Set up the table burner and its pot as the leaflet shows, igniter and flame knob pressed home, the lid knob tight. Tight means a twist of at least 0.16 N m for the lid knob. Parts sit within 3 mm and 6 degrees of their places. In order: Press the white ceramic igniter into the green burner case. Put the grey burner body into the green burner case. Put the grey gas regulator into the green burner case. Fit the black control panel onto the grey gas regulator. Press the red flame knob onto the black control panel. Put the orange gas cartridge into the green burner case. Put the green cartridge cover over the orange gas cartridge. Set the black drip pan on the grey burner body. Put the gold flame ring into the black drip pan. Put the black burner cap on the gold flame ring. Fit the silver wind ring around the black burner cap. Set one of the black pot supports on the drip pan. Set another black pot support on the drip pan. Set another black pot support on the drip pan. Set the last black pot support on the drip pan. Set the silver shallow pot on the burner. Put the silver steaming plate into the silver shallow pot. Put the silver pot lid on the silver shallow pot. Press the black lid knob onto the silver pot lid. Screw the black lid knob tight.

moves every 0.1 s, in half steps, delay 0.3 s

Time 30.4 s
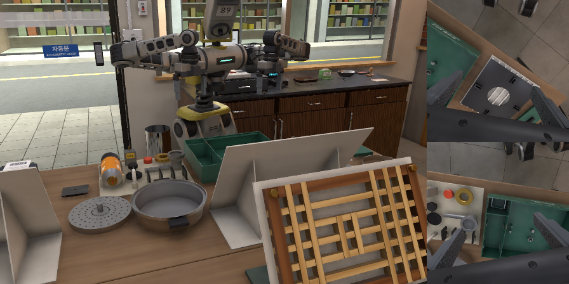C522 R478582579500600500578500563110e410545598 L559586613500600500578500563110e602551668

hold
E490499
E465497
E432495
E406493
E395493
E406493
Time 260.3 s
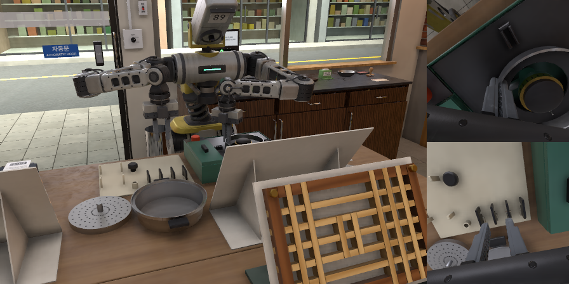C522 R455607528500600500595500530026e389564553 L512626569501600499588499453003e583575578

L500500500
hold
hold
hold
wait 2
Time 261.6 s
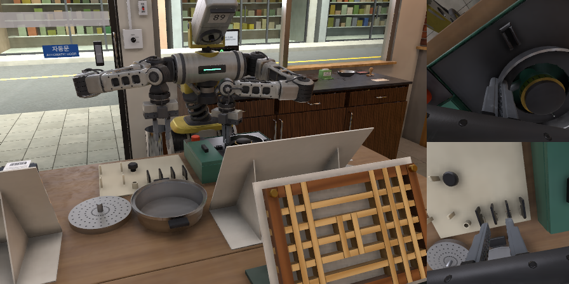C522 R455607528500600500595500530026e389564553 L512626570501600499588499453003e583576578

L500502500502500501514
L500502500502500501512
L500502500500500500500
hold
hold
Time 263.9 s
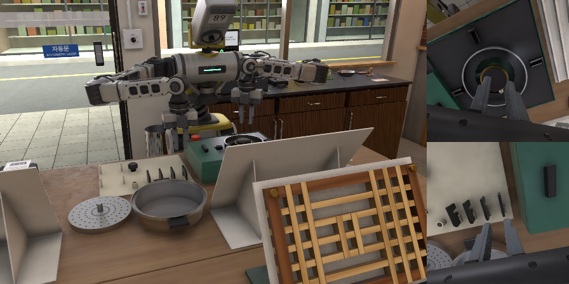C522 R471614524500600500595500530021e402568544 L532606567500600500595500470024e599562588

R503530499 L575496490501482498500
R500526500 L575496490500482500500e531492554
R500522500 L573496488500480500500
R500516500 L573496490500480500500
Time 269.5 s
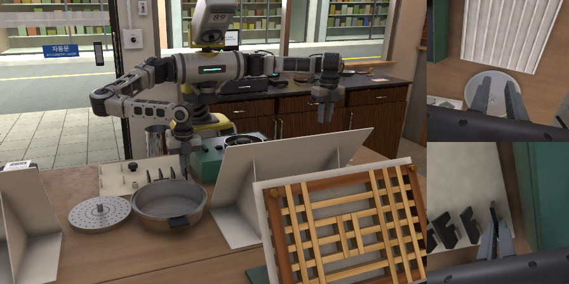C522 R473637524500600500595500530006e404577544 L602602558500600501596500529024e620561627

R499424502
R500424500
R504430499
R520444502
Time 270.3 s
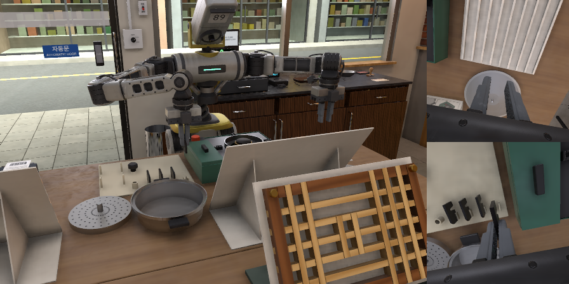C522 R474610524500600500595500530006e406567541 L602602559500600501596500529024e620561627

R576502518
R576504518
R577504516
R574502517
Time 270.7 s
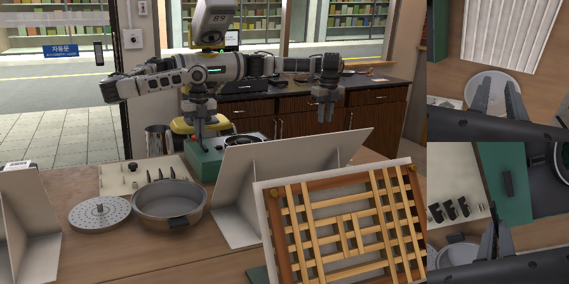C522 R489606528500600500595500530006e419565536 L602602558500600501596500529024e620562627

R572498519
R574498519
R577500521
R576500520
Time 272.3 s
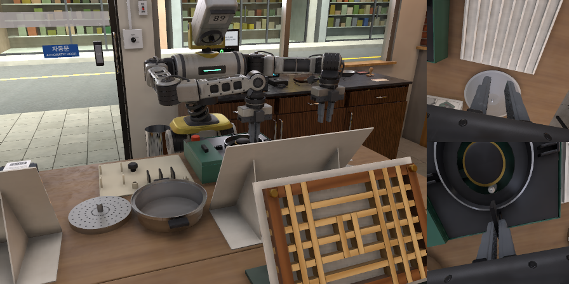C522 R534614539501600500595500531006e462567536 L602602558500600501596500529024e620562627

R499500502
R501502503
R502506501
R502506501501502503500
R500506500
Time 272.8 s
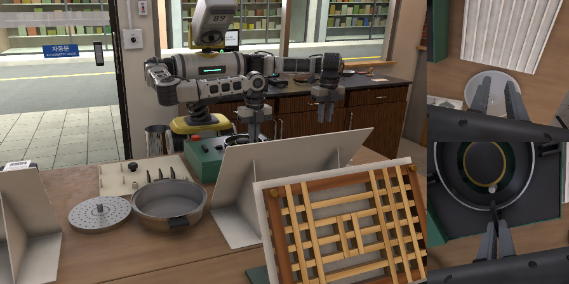C522 R534615539501600500595499531006e462567536 L602602558500600501596500529024e620562627

R499506502500500500500
R499506502
R500504500
R501504498
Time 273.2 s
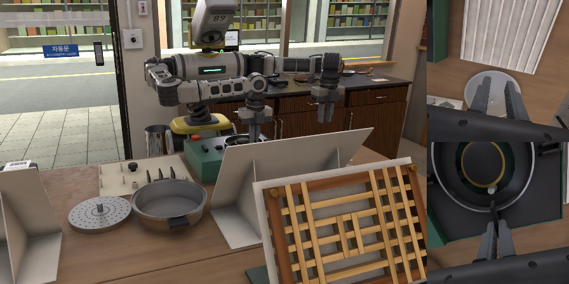C522 R535616539500600500596500530006e463568536 L602602559500600501596500529024e620562627

R501506498
R500506500
R499506502
R500508500
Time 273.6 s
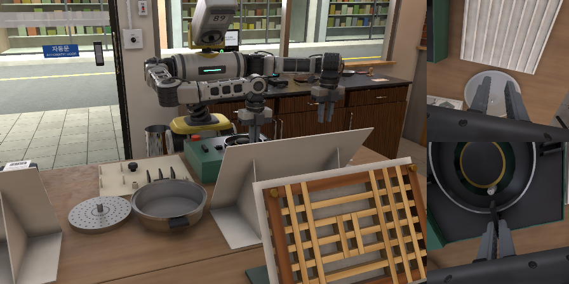C522 R535617539500600500595500530006e463568536 L602602559500600501596500529024e620562627

R500500500
hold
hold
R501498498
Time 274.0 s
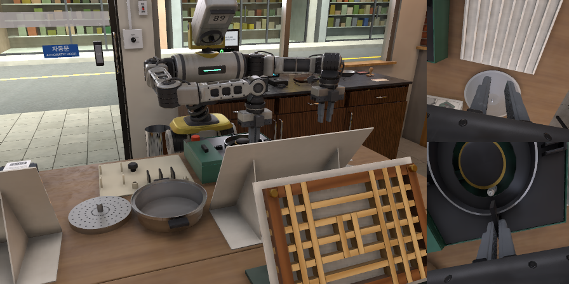C522 R535619540500600500595500530006e463569536 L602602559500600501596500529024e620562627

hold
hold
hold
R500502500
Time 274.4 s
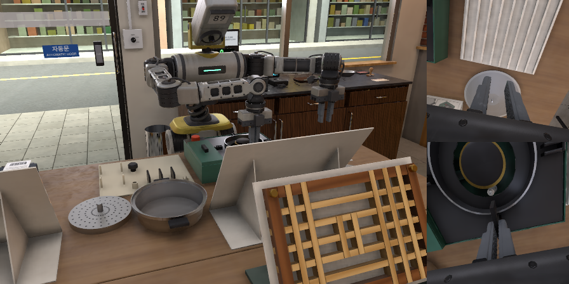C522 R535618540500600500595500530006e463569536 L602602559500600501596500529024e620562627

R499504502
R499506502
R500506500
hold
R500504500
R500504500
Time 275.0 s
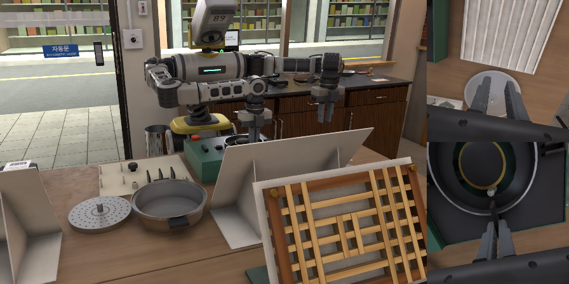C522 R535619540500600500595500530006e463569536 L602602558500600501596500529024e620562627

R500504500
R500504500
R500504500
R500504500
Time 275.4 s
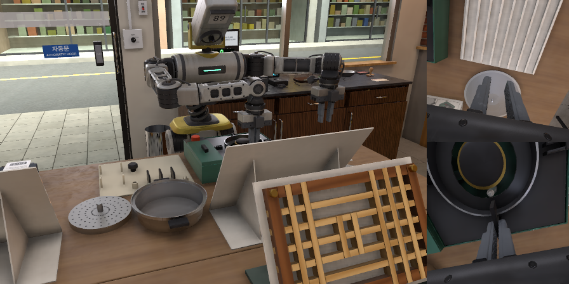C522 R535620540500600500595500530006e463570536 L602602558500600501596500529024e620562627

R500504500
R500504500
R500504500
R500504500
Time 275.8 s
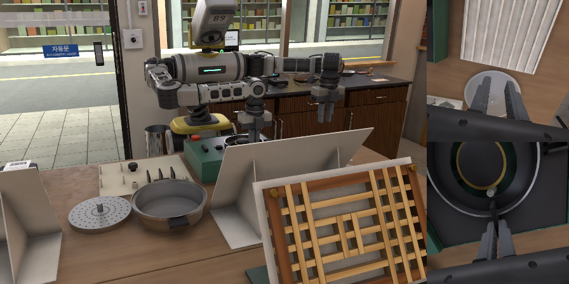C522 R535621540500600500595500530006e463570536 L602602559500600501596500529024e620562627

R500506500
R500500500
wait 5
R500500500500500500514
R500500500500500500513
hold
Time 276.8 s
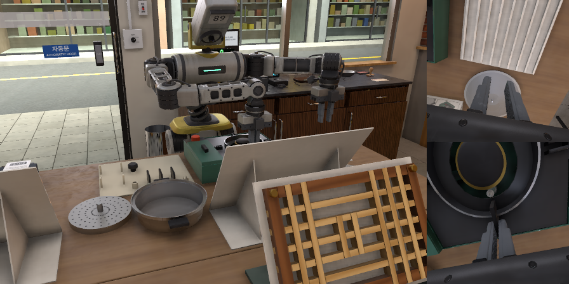C522 R535621540500600500595500530006e463570536 L602602559500600501596500529024e620562627

hold
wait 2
R500488500
R500472500
R500456500
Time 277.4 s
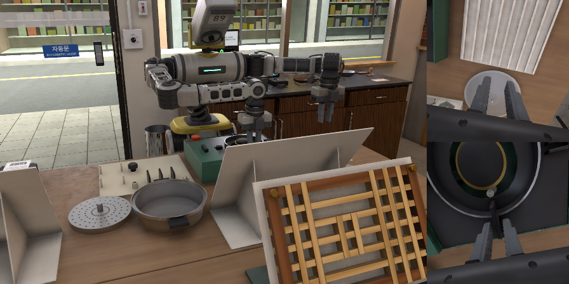C522 R535621540500600500595500530019e463570536 L602602559500600501596500529024e620562627

R494448500
R476454496
R457466490
R442484485
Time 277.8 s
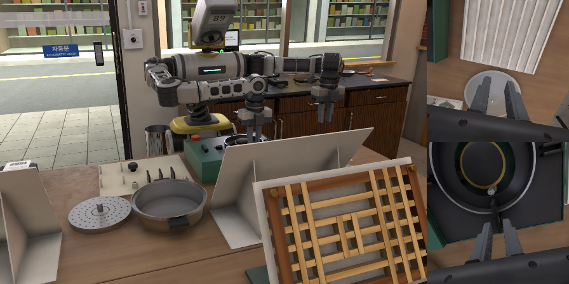C522 R535617540500600500595500530019e463568536 L602602558500600501596500529024e620562627

R431496480
R423500478
R421498479
R420496481
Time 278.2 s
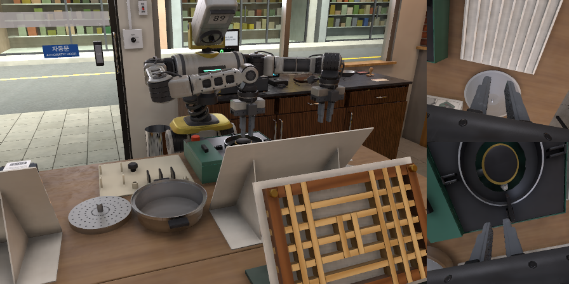C522 R526608538500600500595500530019e455564534 L602602559500600501596500529024e620562627

R421496483499500502505
R421498483
R419498483500500500497
R420500481
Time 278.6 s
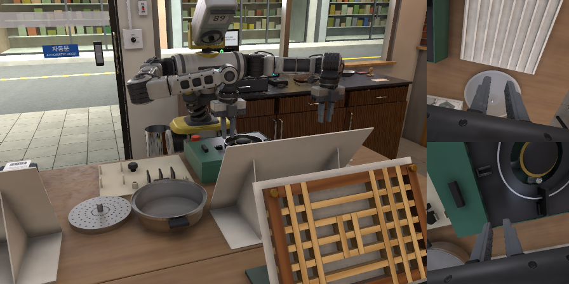C522 R509608533500600500595500530019e438565533 L602602559500600501596500529024e620562627

R423502479
R423504479
R422502481
R424502480
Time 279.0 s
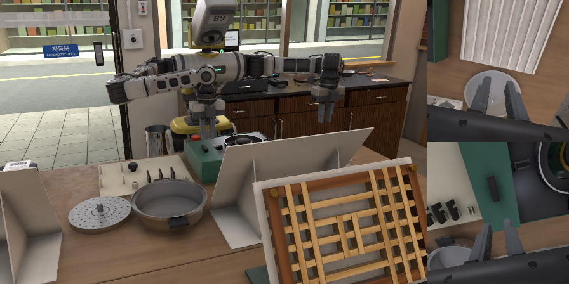C522 R491607529501600499595500530021e420565535 L602602559500600501596500529024e620562627

R430504477
R442514479
R453528483
R470548490
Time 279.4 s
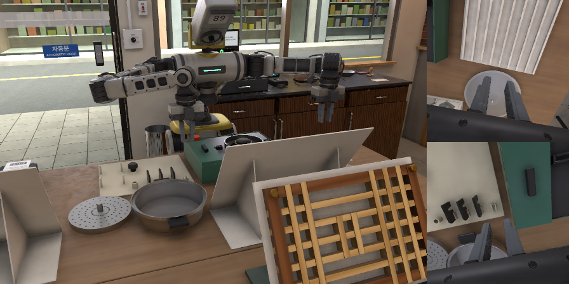C522 R475608525501600499595500530021e405566542 L602602559500600501596500529024e620562627

R483564495
R494566498
R499558497
R501542498
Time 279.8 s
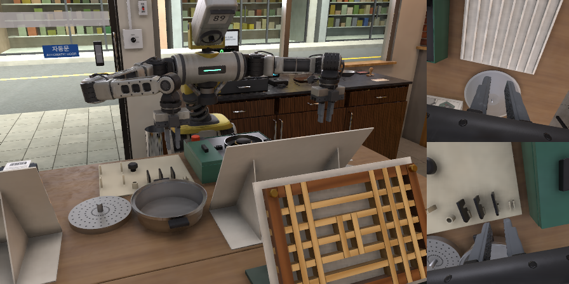C522 R464614521500600500595500530021e397568547 L602602559500600501596500529024e620562627

R502526501
R502512501
hold
hold
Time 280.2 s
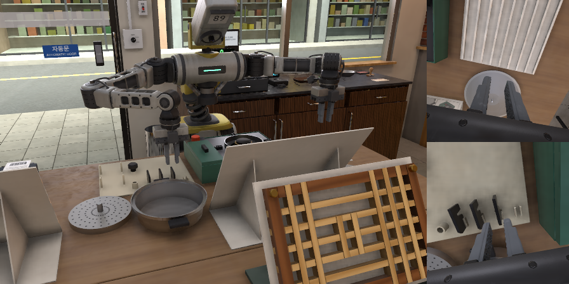C522 R463626521500600500595500530021e396572548 L602602558500600501596500529024e620562627

hold
R500502500
R500506500
R498510499
R498510499
R500512500
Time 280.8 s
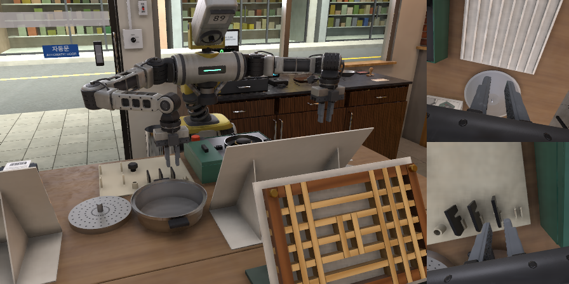C522 R463628521500600500595500530021e396573548 L602602559500600501596500529024e620562627

R500512500
R501512498
R503512499
R502512501502500501500
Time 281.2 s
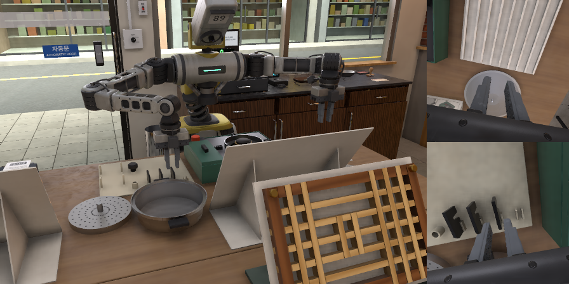C522 R463630521500600500595500530021e396574548 L602602558500600501596500529024e620562627

R499510502
R499510502
R500512500
R500512500
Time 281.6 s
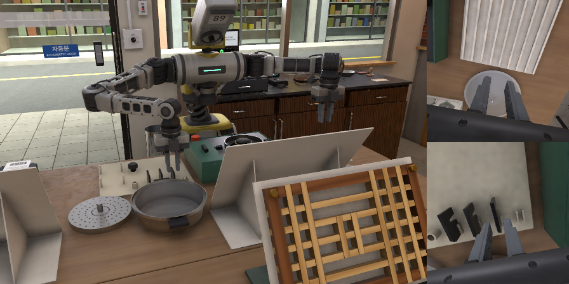C522 R464633521500600500595500530021e397575548 L602602559500600501596500529024e620562627

R500510500
R501510498
R501508498
hold
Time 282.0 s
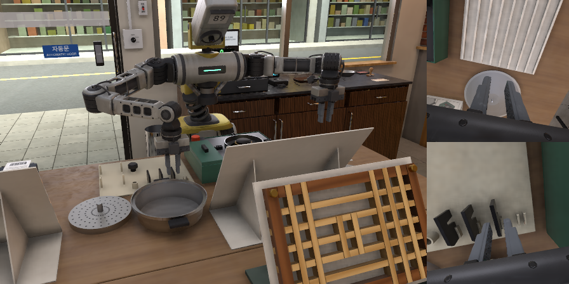C522 R464635521500600501595500530021e397576548 L602602559500600501596500529024e620562627

hold
hold
R500500500500500500494
hold
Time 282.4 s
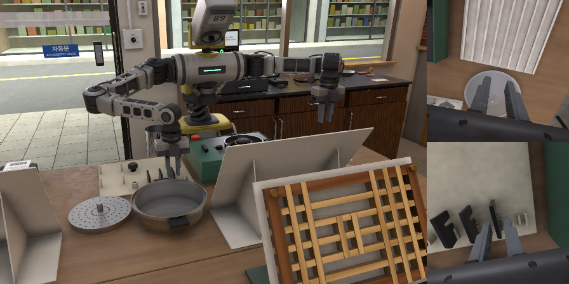C522 R464637521500600500595500530021e397576548 L602602559500600501596500529024e620562627

R500500500500500500495
hold
R500500500500500500497
hold
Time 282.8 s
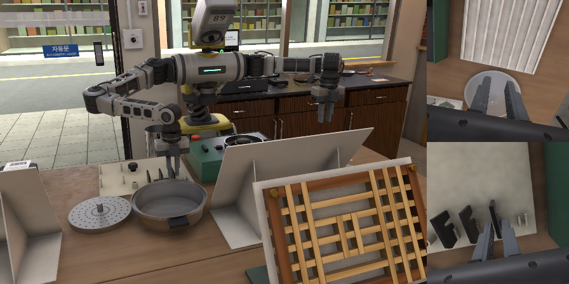C522 R464637521500600500595500530009e397576548 L602602559500600501596500529024e620562627

hold
hold
R499500502500500500497
hold
R500500500
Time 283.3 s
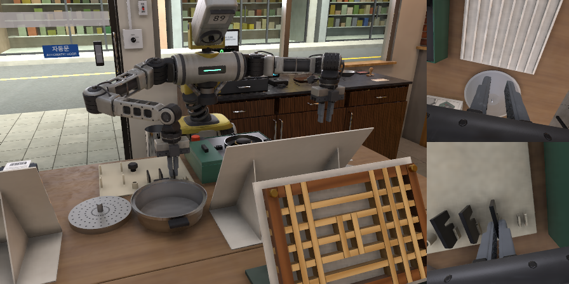C522 R464637521500600500595500530006e397576548 L602602559500600501596500529024e620562627

R500500500500500500504
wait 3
R500488500
R499472502
R500454500
R500442500
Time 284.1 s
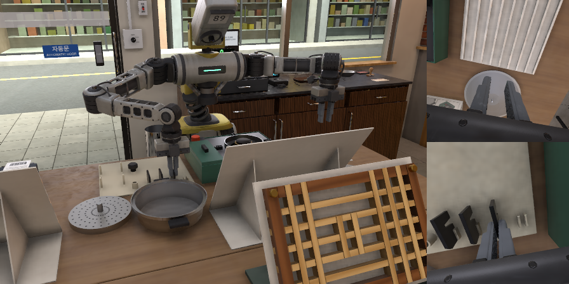C522 R464637521500600500595500530006e397576548 L602602559500600501596500529024e620562627

R500432500
R502430501500502500500e499470496
R505440504500506500500
R510454509500510500500
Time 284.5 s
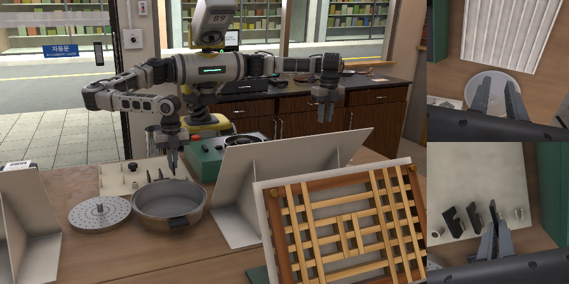C522 R464630521500600500595500530006e397573548 L602602559500600501596500529024e620562627

R518466516500520500500
R525472521500528500500
R528480524500532500500
R530488524500534500500
